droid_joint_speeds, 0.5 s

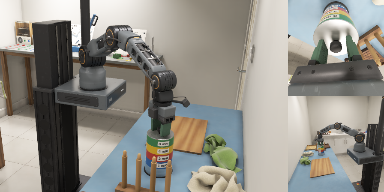R joints 40 58 57 0 66 -91, 522 -391 174, 0 0 -100, 77 -64 0, 45. Torso joints 588. Base. Camera 731 -1376 656, -26 91 -33, 96 28 4

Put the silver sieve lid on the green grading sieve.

[0.02, -0.23, 0.13, 0.00, 0.10, -0.02, 0.09, 0.000, 0.000, 0.000, 0.000]
